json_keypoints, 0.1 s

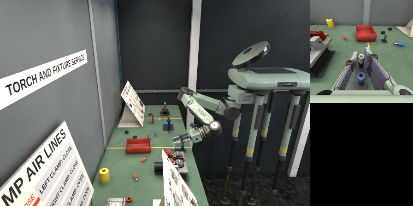R 653 306 66, 93 -1 -38, -1 -100 1, 17. Base. Camera 784 1392 730, 0 -94 -35, -100 0 -1
{"arm": {"points": [541.9, 306.4, 110.9, 653.2, 323.9, 65.7, 653.0, 287.1, 66.0]}, "base": [0.0, 0.0, 0.000]}

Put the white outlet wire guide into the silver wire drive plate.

{"arm": {"points": [542.0, 306.3, 132.1, 653.2, 319.9, 86.8, 653.0, 291.1, 86.9]}, "base": [0.1, 0.1, 0.000]}
